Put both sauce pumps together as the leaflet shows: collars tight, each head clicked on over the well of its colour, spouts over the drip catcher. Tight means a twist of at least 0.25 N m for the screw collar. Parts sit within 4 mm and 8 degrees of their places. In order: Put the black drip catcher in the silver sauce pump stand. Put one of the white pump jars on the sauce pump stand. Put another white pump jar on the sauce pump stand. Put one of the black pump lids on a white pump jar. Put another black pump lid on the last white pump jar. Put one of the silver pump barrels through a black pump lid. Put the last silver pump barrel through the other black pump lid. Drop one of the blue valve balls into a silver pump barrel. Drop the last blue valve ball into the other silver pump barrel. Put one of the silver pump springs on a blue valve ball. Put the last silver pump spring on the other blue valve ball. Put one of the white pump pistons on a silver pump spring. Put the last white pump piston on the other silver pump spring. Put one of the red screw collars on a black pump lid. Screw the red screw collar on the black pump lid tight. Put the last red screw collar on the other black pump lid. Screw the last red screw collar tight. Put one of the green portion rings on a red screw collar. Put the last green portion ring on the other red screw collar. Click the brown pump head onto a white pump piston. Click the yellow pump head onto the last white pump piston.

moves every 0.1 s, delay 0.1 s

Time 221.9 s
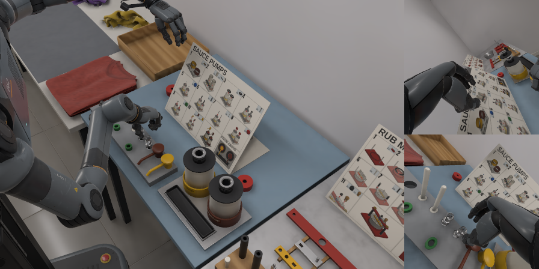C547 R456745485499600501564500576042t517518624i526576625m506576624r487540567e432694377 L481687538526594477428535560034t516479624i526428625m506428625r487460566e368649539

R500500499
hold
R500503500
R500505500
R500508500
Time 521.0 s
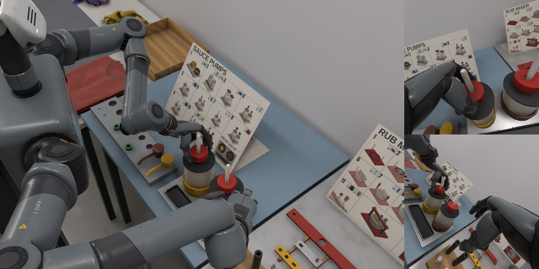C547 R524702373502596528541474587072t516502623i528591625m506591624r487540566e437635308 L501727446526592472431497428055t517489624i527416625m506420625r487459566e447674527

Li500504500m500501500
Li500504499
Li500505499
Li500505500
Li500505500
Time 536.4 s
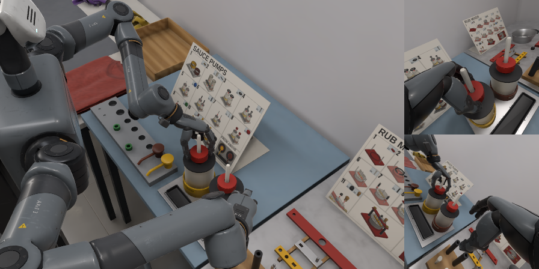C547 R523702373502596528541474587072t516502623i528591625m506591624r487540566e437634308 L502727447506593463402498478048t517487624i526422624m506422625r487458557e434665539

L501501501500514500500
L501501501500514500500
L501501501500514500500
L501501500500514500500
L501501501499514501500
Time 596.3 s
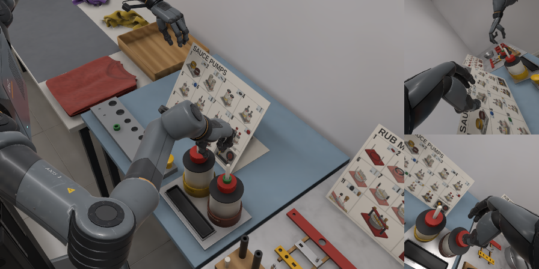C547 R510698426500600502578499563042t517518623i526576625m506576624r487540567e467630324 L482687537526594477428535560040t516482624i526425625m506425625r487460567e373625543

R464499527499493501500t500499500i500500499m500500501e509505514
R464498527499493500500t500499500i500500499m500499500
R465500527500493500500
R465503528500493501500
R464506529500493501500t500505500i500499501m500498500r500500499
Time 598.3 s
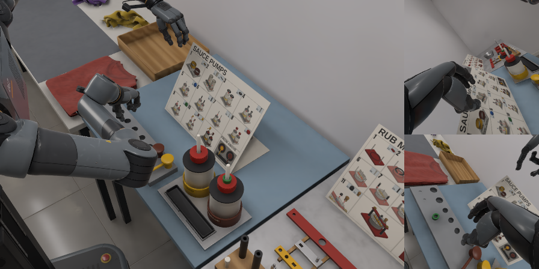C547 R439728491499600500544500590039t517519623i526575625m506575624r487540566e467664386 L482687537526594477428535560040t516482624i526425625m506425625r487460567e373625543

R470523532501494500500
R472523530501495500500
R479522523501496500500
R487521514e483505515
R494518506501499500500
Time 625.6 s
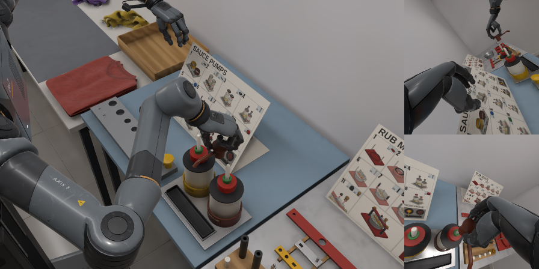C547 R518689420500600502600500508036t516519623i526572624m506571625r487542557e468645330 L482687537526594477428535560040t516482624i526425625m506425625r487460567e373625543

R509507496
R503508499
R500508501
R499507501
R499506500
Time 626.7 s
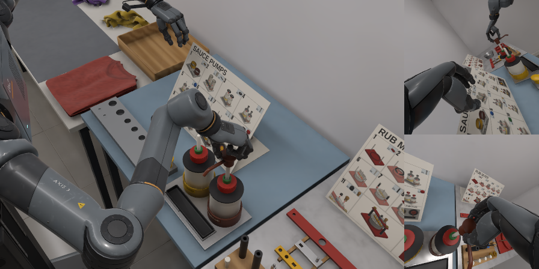C547 R522695418500600502600500508036t516519623i526572624m506571625r487542557e467647330 L482687537526594477428535560040t516482624i526425625m506425625r487460567e373625543

R499501500500499500500i499484496
R500502500t504532491m500483494
R500503500
R499503500
R499503500
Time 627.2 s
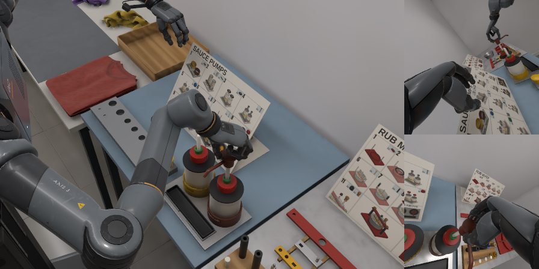C547 R522696418500600502600500509035t516519624i526571624m506571624r486543557e467647330 L482687537526594477428535560040t516482624i526425625m506425625r487460567e373625543

R500503499
R500504499
R500504500
R500503500
R500503500
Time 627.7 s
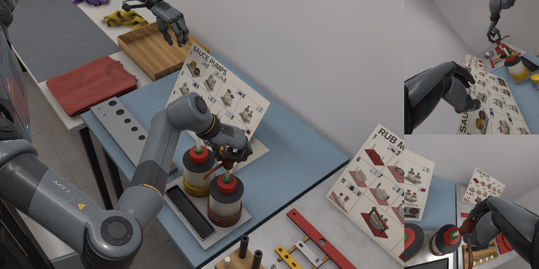C547 R522698418500600502600500509035t516519624i526571624m506571624r486543557e467648330 L482687537526594477428535560040t516482624i526425625m506425625r487460567e373625543

R500503500
hold
R499502500
hold
hold
hold
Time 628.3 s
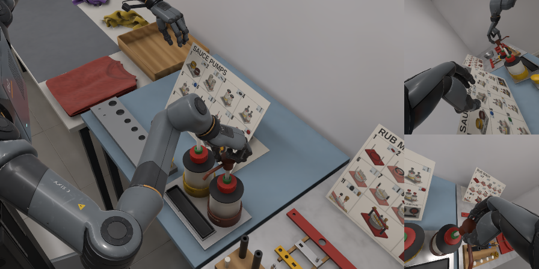C547 R522699418500600502600500509035t516519624i526571624m506571624r486543557e466648330 L482687537526594477428535560040t516482624i526425625m506425625r487460567e373625543

R500502500
hold
R500503500
hold
R500503499
R500503499
R500503500e500497500
R500503500
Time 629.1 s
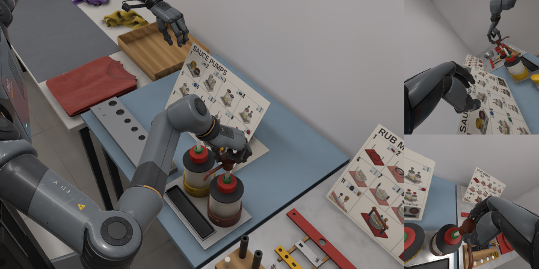C547 R522699418500600502600500509035t516519624i526571624m506571624r486543557e466648330 L482687537526594477428535560040t516482624i526425625m506425625r487460567e373625543

hold
hold
R500503500
R500504500
hold
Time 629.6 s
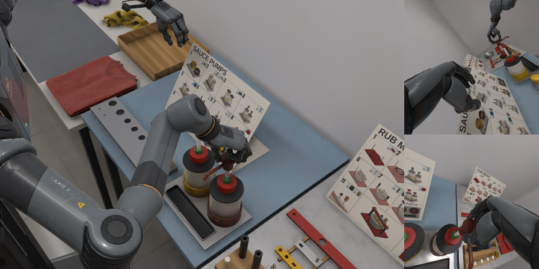C547 R522699418500600502600500509035t516519624i526571624m506571624r486543557e467648330 L482687537526594477428535560040t516482624i526425625m506425625r487460567e373625543

R500505499
hold
R500506499
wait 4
R500506499
R500507499
R500508499
hold
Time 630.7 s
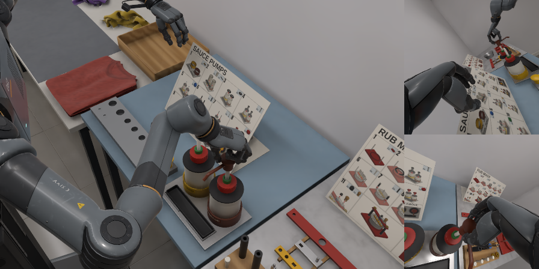C547 R522700418501600502600499509035t516519624i526571624m506571624r486543557e466648330 L482687537526594477428535560040t516482624i526425625m506425625r487460567e373625543

hold
hold
R500505500
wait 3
Rt505532490m500484494
R500505500
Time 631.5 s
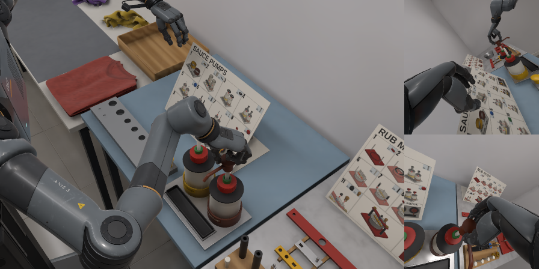C547 R522701418500600502600499509035t516519624i526571624m506571624r486543557e466648330 L482687537526594477428535560040t516482624i526425625m506425625r487460567e373625543

R500506500
hold
R500507500
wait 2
R500507499
R500508499t505537488i499481495m500481493
Rt505538487
R500509499t505539487
Ri498480494
R500510499
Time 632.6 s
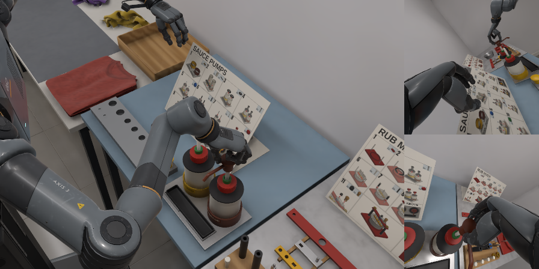C547 R522701418501600502600499509034t516520623i526571624m506571624r486543557e466649330 L482687537526594477428535560040t516482624i526425625m506425625r487460567e373625543

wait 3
R500509499
R500507499
R501505499
R501504500
R500502500
R499501500
R500500499
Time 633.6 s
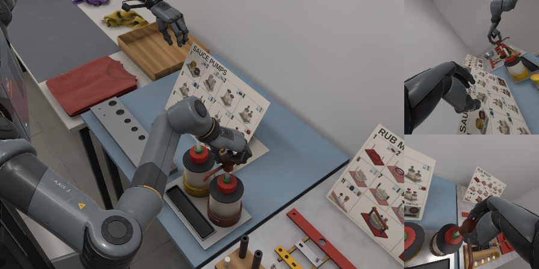C547 R522701418500600502600500509034t516520623i526571624m506570624r486543557e466648330 L482687537526594477428535560040t516482624i526425625m506425625r487460567e373625543

R500498499
R500497500
hold
R500497500
hold
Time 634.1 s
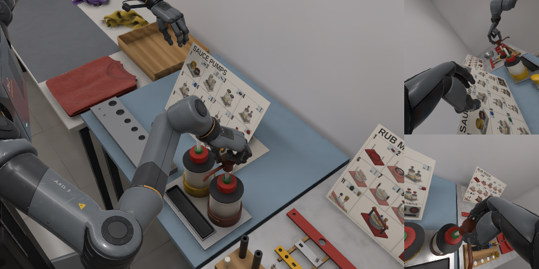C547 R522700418500600502600500509034t516520624i526571624m506571624r486543557e466648330 L482687537526594477428535560040t516482624i526425625m506425625r487460567e373625543

hold
hold
R500499500
R500498500
R500496500
R500495500
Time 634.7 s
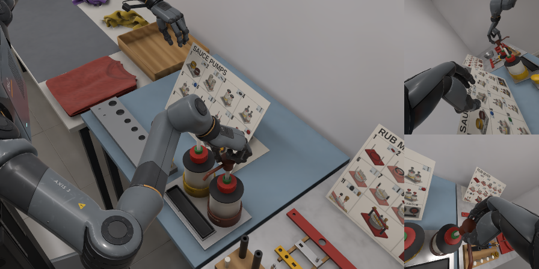C547 R522699418500600502600500509034t516520624i526571624m506571624r486543557e466648330 L482687537526594477428535560040t516482624i526425625m506425625r487460567e373625543

R500495500
R500496500
R499496500
R499496500
R500496500
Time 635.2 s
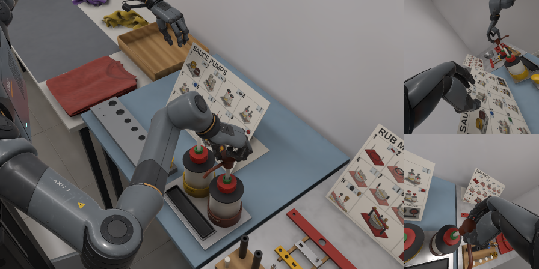C547 R522697418500600502600500509034t516520624i526571624m506571624r486543557e467647330 L482687537526594477428535560040t516482624i526425625m506425625r487460567e373625543

R500497499
hold
R500499500
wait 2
R499501500
R499502500
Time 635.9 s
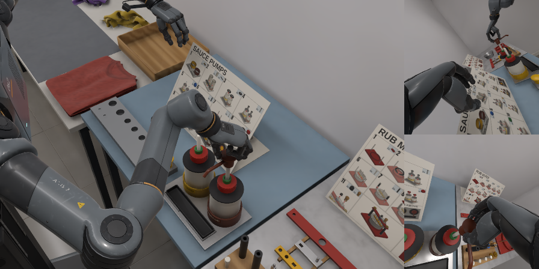C547 R522696418500600502600500509034t516520624i526571624m506571624r486543557e467647330 L482687537526594477428535560040t516482624i526425625m506425625r487460567e373625543

R499504500
R500505500
R500506500
R500506500
R500506500
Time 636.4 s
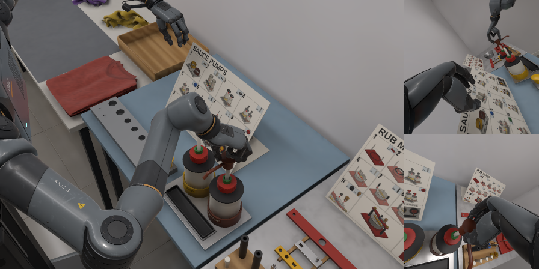C547 R522699418500600502600500509034t516520624i526571624m506571624r486543557e466648330 L482687537526594477428535560040t516482624i526425625m506425625r487460567e373625543

R500505500
R500504500
R500503500
R499502500
R499502500
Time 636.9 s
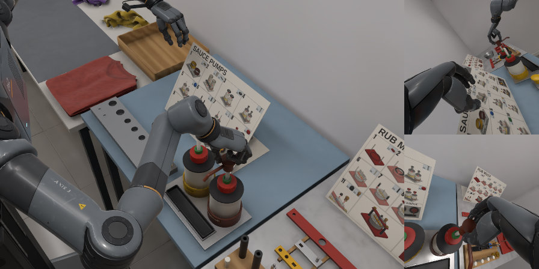C547 R522701418500600502600500509034t516520624i526571624m506571624r486543557e466649330 L482687537526594477428535560040t516482624i526425625m506425625r487460567e373625543

R500503499
R500503499
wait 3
Rt503521496i499490498m500490497
Rt501500500i500499500m500499500
Rt500499500i500501500m500501500
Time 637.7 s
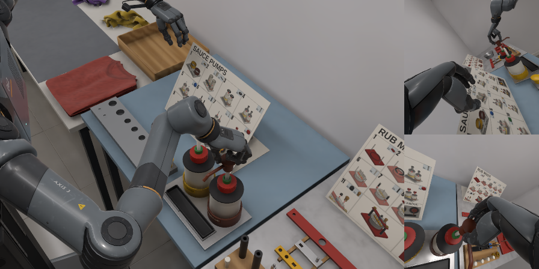C547 R522701418500600502600500509035t516519624i526571624m506571624r486543557e466649330 L482687537526594477428535560040t516482624i526425625m506425625r487460567e373625543

Rt500499500i500502500m500502500
Rt500499500i500502500m500502500
Rt500498500i500503500m500503500
Rt500493499i501508500m500508500r500499504
Rt500492500i501511500m500511500r500498506
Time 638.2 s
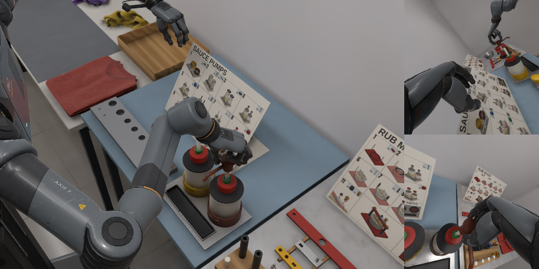C547 R522701418500600502600500509041t516516624i526574625m506574625r486543557e466649330 L482687537526594477428535560040t516482624i526425625m506425625r487460567e373625543

Rt500494500i501507500m500508500r500498507
Rt500498500i500503500r500499505
Rr500500504
hold
R500500500
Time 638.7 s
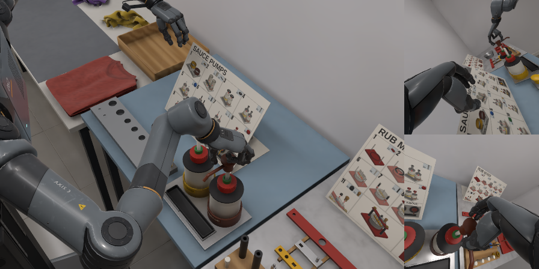C547 R522701418500600502600500509058t516509623i527583625m506584625r487540566e466649330 L482687537526594477428535560040t516482624i526425625m506425625r487460567e373625543

hold
hold
R500496500
R500493500
R500488500
R500486499e503491498
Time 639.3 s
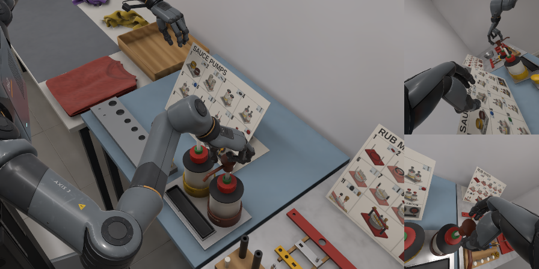C547 R522699418500600502600500509058t516509623i527583625m506584625r487541566e466648330 L482687537526594477428535560040t516482624i526425625m506425625r487460567e373625543

R500485500
R499485500
R499485500
R500486499
R500488500
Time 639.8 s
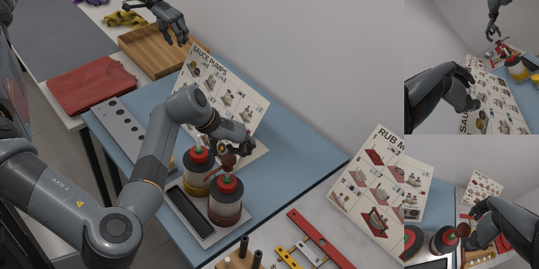C547 R522692418500600502600500509058t516509623i527583625m506584625r487541566e467645329 L482687537526594477428535560040t516482624i526425625m506425625r487460567e373625543

R500491500
hold
hold
R500500499
hold
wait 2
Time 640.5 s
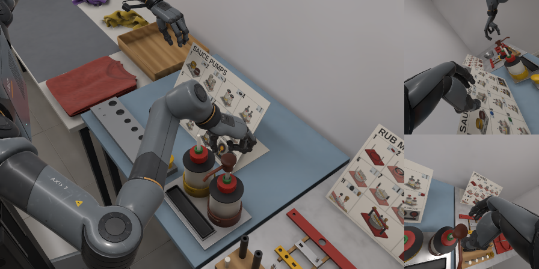C547 R522689418500600502600500509058t516509623i527583625m506584625r487541566e468644329 L482687537526594477428535560040t516482624i526425625m506425625r487460567e373625543

R493500507
R485500515t500501500
R476500524
R469501530e508508521
R466502533
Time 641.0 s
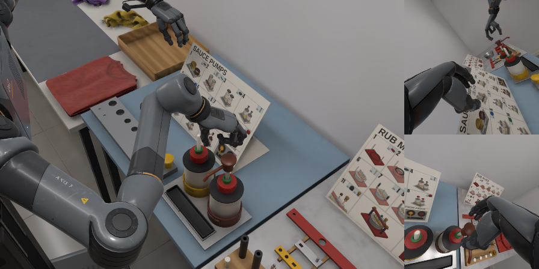C547 R515689425500600502600500509057t516510623i527583625m506584625r487541566e469646333 L482687537526594477428535560040t516482624i526425625m506425625r487460567e373625543

R467502532i500499500m500499500
R467502531
R467502531t500501500
R467502532e507509534
R467502532500501500500
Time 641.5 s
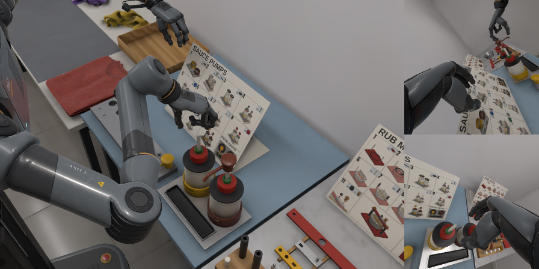C547 R495690444500600502600500509056t517510623i527583625m506583625r487541566e474653351 L482687537526594477428535560040t516482624i526425625m506425625r487460567e373625543

R467506532m500499500
R468512532t500501500
R472522527e497511530
R478532520
R485540514
